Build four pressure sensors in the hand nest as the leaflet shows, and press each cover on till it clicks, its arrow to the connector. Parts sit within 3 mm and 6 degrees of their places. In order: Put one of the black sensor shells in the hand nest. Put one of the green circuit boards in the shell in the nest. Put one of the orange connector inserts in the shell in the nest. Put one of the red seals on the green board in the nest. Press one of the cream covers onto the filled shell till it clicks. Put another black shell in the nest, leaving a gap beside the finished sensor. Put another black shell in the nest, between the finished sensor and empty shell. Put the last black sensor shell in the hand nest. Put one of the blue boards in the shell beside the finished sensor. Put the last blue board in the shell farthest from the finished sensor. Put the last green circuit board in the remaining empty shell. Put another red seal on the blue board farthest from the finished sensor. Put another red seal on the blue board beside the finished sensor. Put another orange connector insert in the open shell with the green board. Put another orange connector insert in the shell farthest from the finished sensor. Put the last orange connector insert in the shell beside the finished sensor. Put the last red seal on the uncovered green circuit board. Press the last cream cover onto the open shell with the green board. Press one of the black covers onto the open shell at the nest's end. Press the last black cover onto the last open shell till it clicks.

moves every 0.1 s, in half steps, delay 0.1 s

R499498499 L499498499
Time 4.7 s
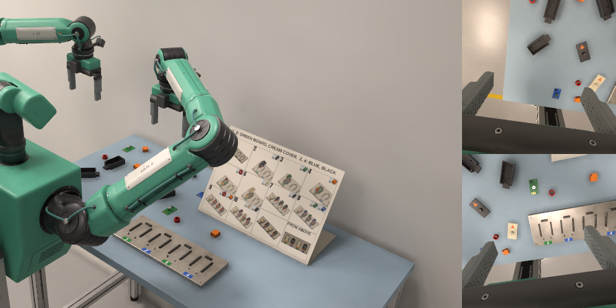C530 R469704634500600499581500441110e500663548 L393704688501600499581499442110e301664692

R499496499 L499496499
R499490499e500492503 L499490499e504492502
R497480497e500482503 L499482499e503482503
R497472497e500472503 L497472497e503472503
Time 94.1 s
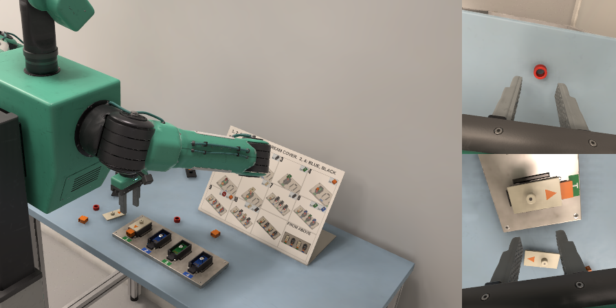C530 R438765617500600500442499419042e524694587 L403771717500600500559500581042e322673695

R408500563501500499500
R419504555
R434512544
R458520529
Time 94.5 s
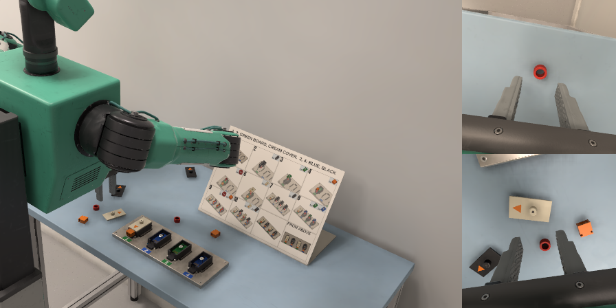C530 R416766632501600500441500419042e502699604 L403771717500600500559500581042e322673695

R477524516
R491516505
R497506497
hold
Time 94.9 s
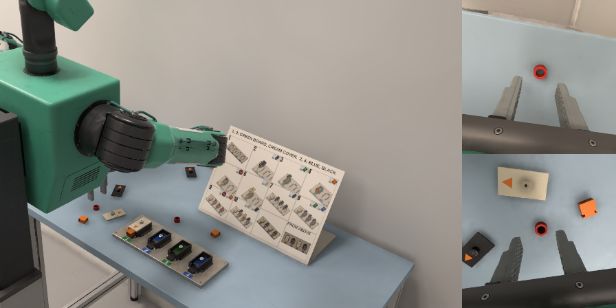C530 R411770636500600500441500419042e498701605 L403771717500600500559500581042e322673695

hold
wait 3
R503498497
hold
hold
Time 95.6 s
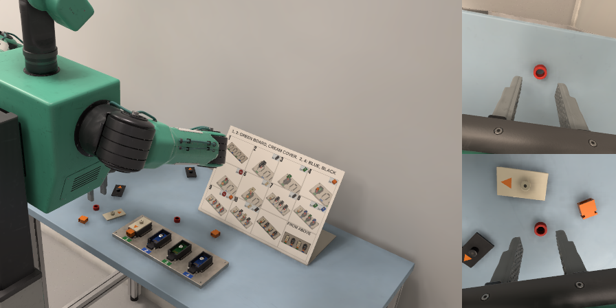C530 R411771635500600500441500419042e498701605 L403771717500600500559500581042e322673695

hold
R496520498
R492540500
R493546498
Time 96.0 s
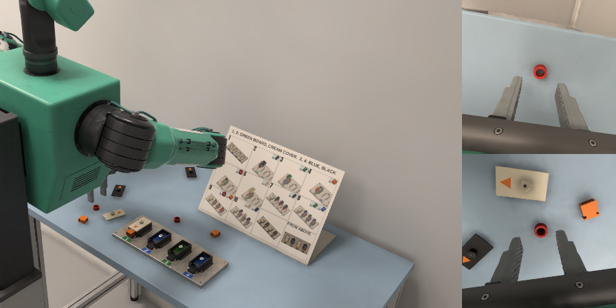C530 R411775636500600500441500419042e497703605 L403771717500600500559500581042e322673695

R499540499
R500530497
R500518497500502500476
hold
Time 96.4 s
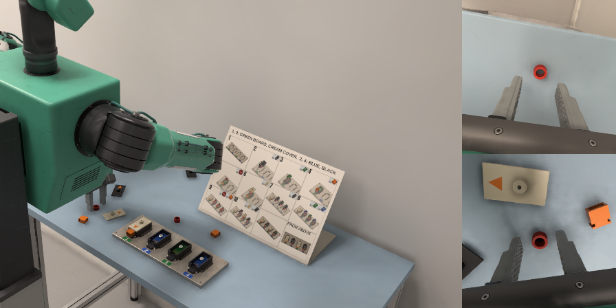C530 R410781636500600500441500419042e496706604 L403771717500600500559500581042e322673695

hold
hold
R500494497
R503468497
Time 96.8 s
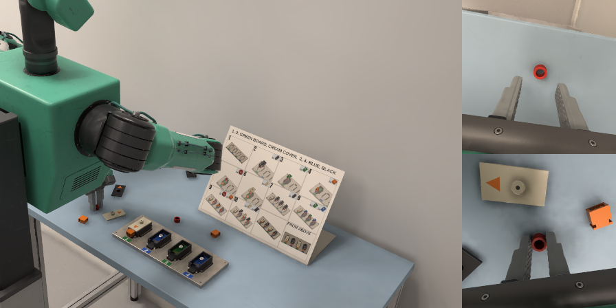C530 R410782636500600500441500419019e495706604 L403771717500600500559500581042e322673695

R509440492
R532420475
R559418455
R588444436
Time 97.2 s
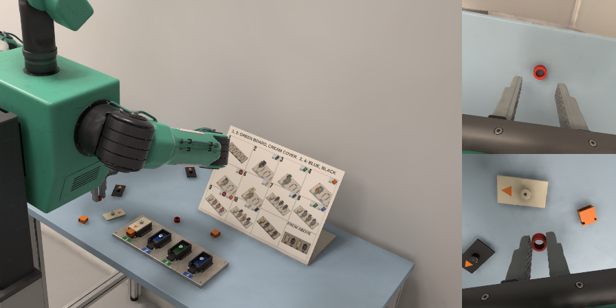C530 R415769633500600500441500419019e500701604 L403771717500600500559500581042e322673695

R607476424
R615494415
R615500415
R614502417
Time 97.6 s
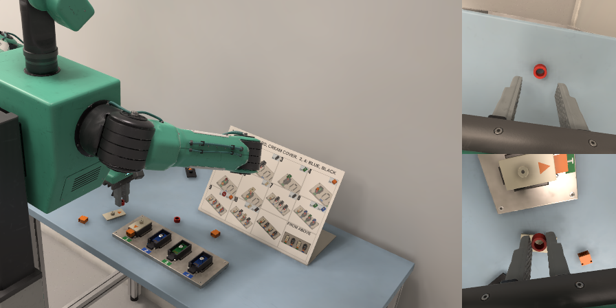C530 R437764617500600500441500420019e521695590 L403771717500600500559500581042e322673695

R615500415e592462379
R615500415e584454371
R615500415e574452358
R614500417e560452349
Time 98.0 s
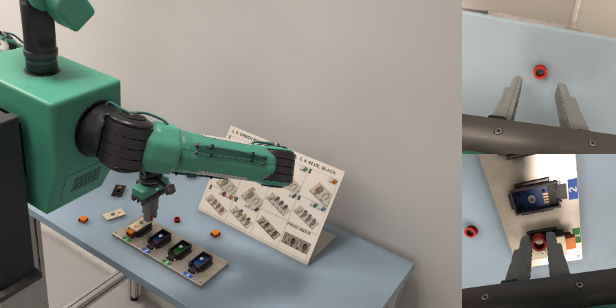C530 R461764600500600500441500420019e541688565 L403771717500600500559500581042e322673695

R614500417e546446343
R611500417e530446339
R608502419e514448341
R594508430e501458364
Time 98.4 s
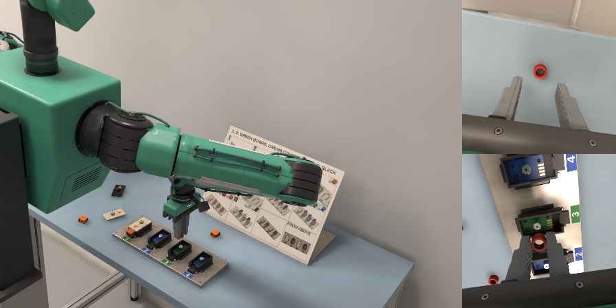C530 R485764582500600500441500420019e551677530 L403771717500600500559500581042e322673695

R576518444e493470399
R549532464e493492443
R520538486e497508491
R504526496
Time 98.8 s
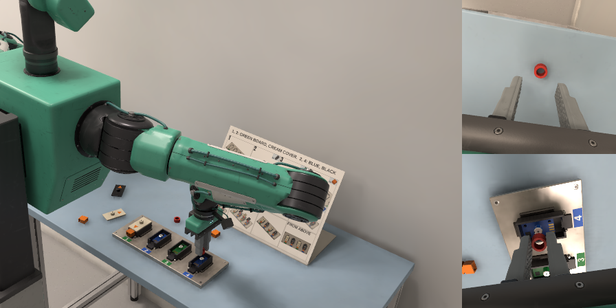C530 R499769572499600500441499420019e550671508 L403770717500600500559500581042e322673695

hold
R499498499500500500500
hold
hold
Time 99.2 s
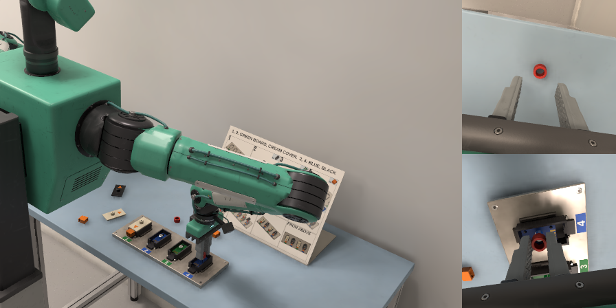C530 R499771572499600499441499419019e550672508 L403771717500600500559500581042e322673695

hold
hold
R497500500
R496500501
hold
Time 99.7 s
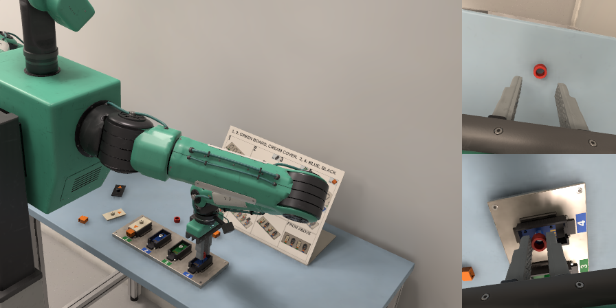C530 R499771572499600499441499419019e550672508 L403771717500600500559500581042e322673695

hold
hold
R499502499499498499500 L496518501
R499508499 L493536504
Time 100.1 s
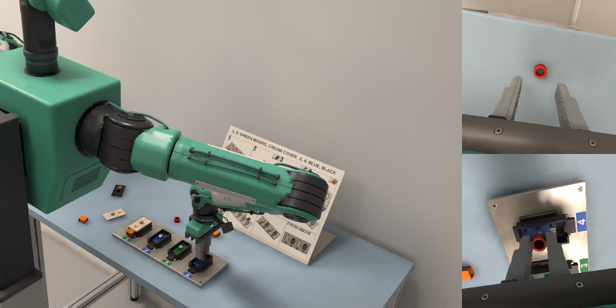C530 R499772573500600499441499419019e550672509 L403771717500600500559500581042e322673695

R499512499 L493544504
R499510499 L497536503
R499510499 L499526499
R500512497 L500514497
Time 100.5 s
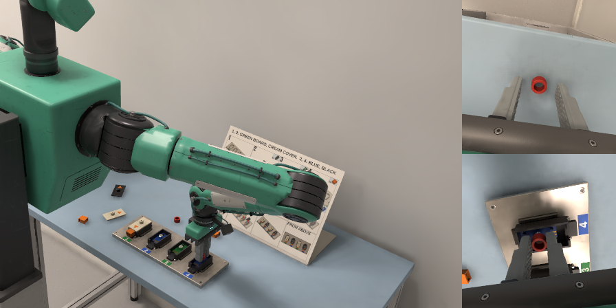C530 R499774573500600499441499419019e550673510 L402780718500600500559500581042e324677695

R500512497
R499510499 L499500499
hold
hold
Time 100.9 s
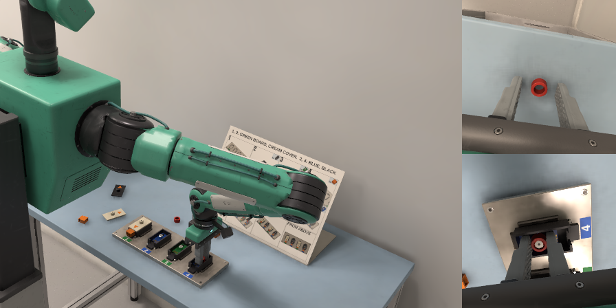C530 R499776573500600499441499419019e550674511 L402781718500600500559500581042e325678695

L499498499500500500476
hold
hold
hold
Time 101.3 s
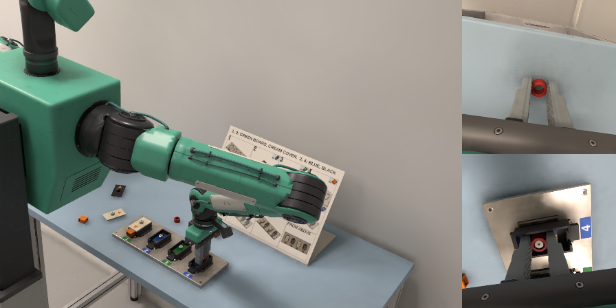C530 R499776573500600499441499419019e550674511 L402781718500600500559500581019e325678695

hold
hold
R499500499500500500508
hold
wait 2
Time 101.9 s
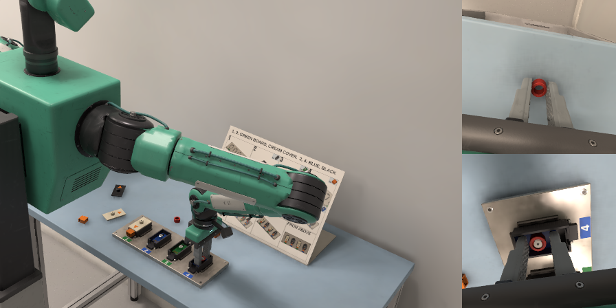C530 R499776573500600498441499419027e550674511 L402781718500600500559500581019e325678695

R500486500 L500482497
R501458504 L502454496
R508444531500502500500 L510430479
R518448574500506500500 L525416448
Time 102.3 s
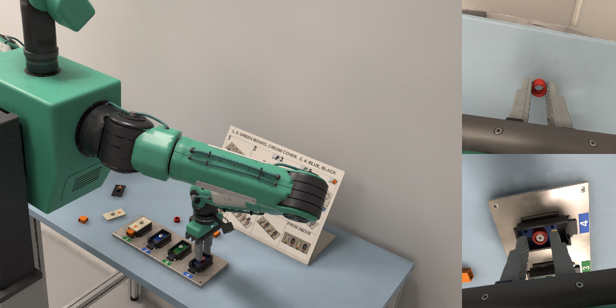C530 R500771574500600499441499419027e550673510 L402775717500600500559500581019e324676695

R527468610501508501517e510488587 L543430418e511472509
R532486627503508500500e509492602 L556462397
R532500621503508500500 L565488383
R527508604501508501500 L565498374
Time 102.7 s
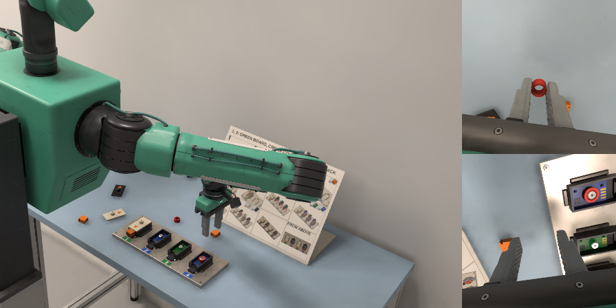C530 R506766597500600499437500422044e552670525 L412764699500600500559500581018e325671696

R519518575500506500500 L564498373
R510528546501504499500 L564498373
R504526518 L565498377e596526505
R501512504 L567498376e608526500
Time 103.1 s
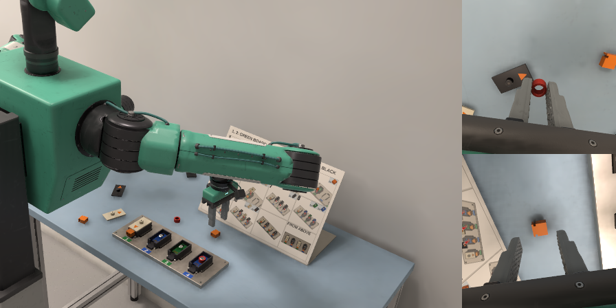C530 R509770612500600499434499425044e551673539 L426764673500600500559500581018e340676698

L564498376
L563500377
R499498499 L564498376
L565498377500500500500
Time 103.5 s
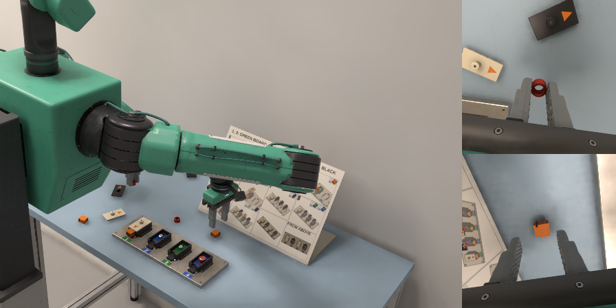C530 R510771612500600500434500425044e551674540 L440764647499600500559500581018e363683697

L565498377e624532457
L564500379
L564500379
L563498380
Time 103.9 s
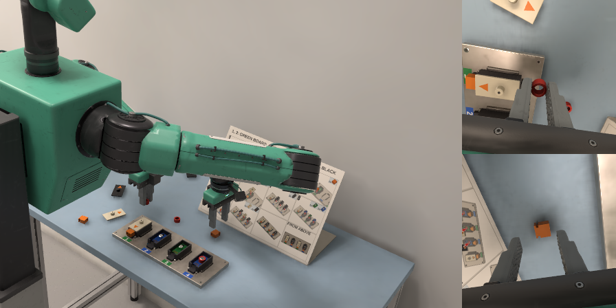C530 R510771612500600500434500425044e551674539 L456764618499600500559500581018e395692685

L555504390
L548514405
L533526430
L515534466
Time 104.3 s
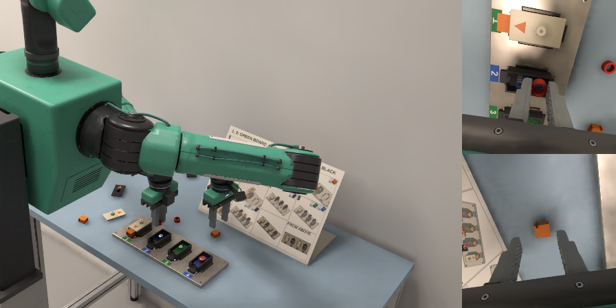C530 R510771612500600500434500425044e551674539 L466766599499600500559501581018e409697673

L502532490
hold
hold
hold
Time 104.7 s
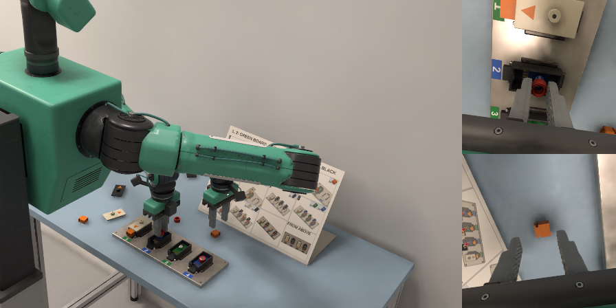C530 R510771612500600500434500425044e551674540 L468771596499600500559501581018e412700669

hold
hold
hold
R494498500
hold
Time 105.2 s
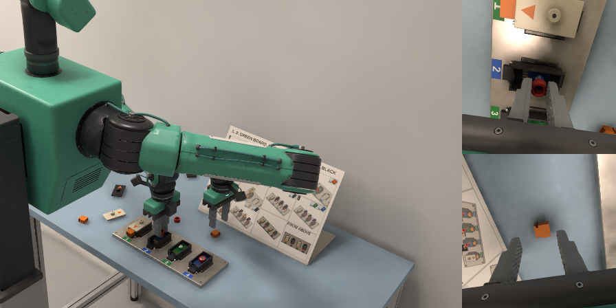C530 R510771612500600500434500425044e551674540 L468771596499600500559500581018e412700669

hold
L497500500
hold
R497500500
R493516498 L497502500
R489534497 L497504500503498500500
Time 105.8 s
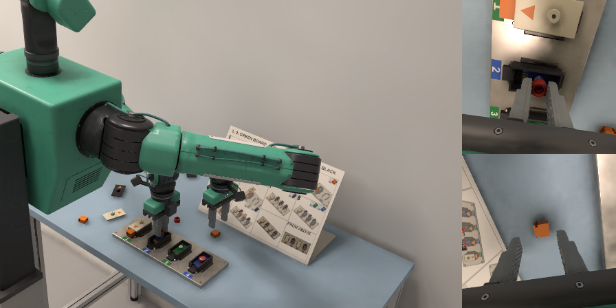C530 R509772612500600500434500425044e551674540 L468771597499600500559500581018e412700669

R492542497 L497508500
R496538498 L497510500500498500500
R497526500 L497512500
R497514500 L497510500
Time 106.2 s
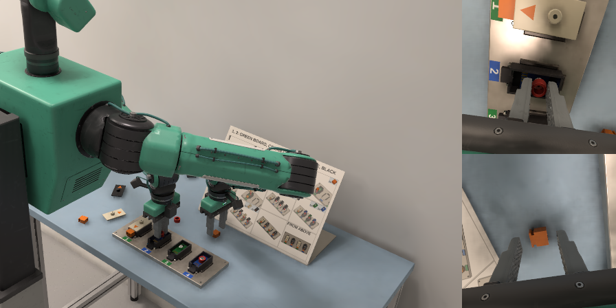C530 R508780611500600500434500425044e550679542 L468773597499600501558500581019e412701668

R497506500 L496510498
L499508499
L499504499
hold
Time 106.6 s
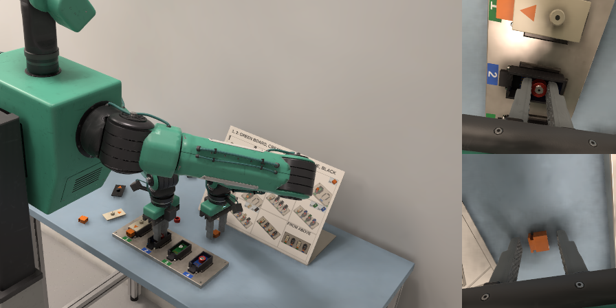C530 R508782612500600500434500425044e549680542 L467775597499600501558500582019e412702668

R497498500500500500460
R499498499500500500460
R499498499500498500460e500494506
R497498500500500500477
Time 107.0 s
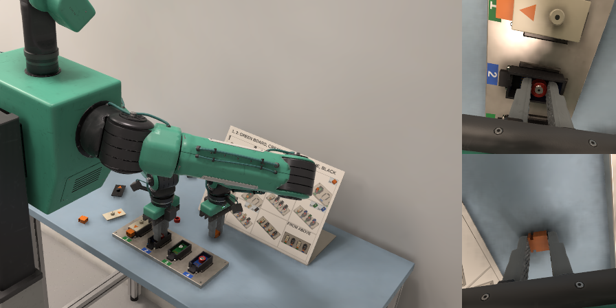C530 R508782611500600500434500425022e549680542 L467775597499600501558500581019e412702668

hold
hold
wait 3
L497502500500500500507
hold
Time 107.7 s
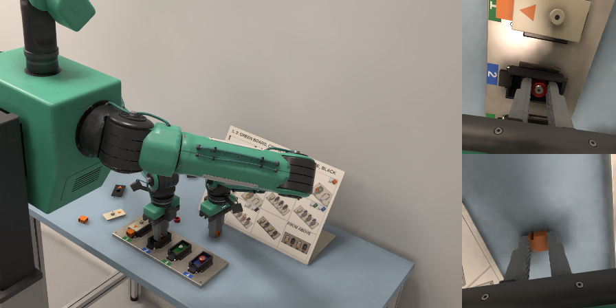C530 R508782612500600500434500425021e549680543 L467775597499600501558500581019e412702667

hold
hold
L497488500
L497462503
L491442525
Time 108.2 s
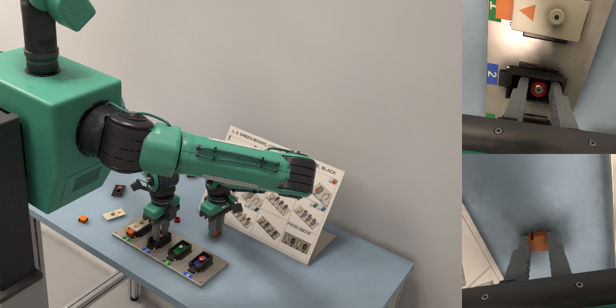C530 R508782612500600500434500425021e549680543 L467775597499600501558500581026e412702668

L477440563
L466450598500500500518
L463464615
L462474619
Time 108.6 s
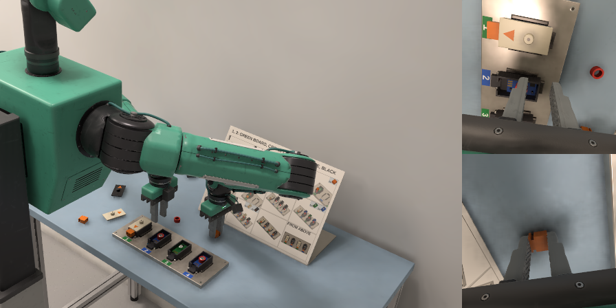C530 R508782611500600500434500425021e549679543 L464763609499600501558500581039e404694678

L462478619500500500500
L462480619
L461478622
R497482497 L460478621500500500500
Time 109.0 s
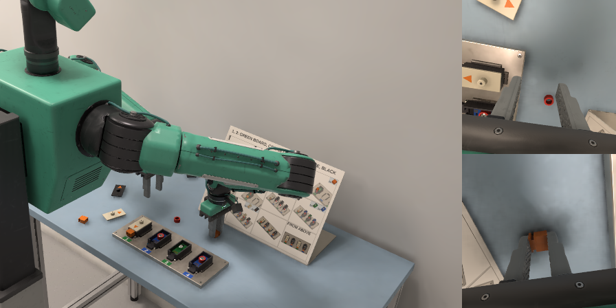C530 R508782612500600500434500425021e549679542 L456759635499600500558500581044e385686691

R496454496 L462478616
R483428483500498500500 L465480608
R463412461500496500500 L468482594500500500500
R441428432500494500500e508470465 L474486574
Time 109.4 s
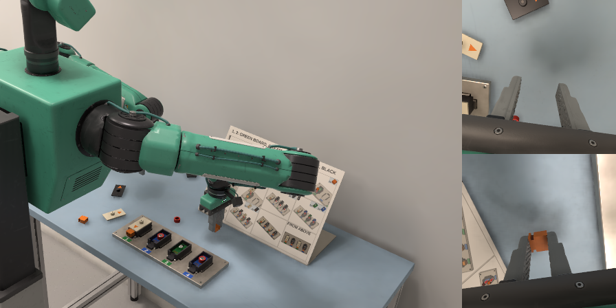C530 R507773610500600500434500425021e551676539 L449754660500600500558500581044e366678698

R423462410500492500500e504490466 L482488556
R412488399497492500500e501510472 L488492536
R409498396497492500500e496524479 L494496517
R416508406499494501500e496528484
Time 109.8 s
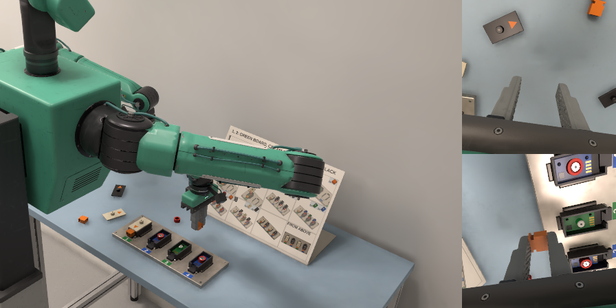C530 R490763591500600500439500421021e552674530 L445752673500600500558500581044e358675699

R430518420500494500500e493536493
R449528444e493536501
R472538471499498501500e494528506
R489532491
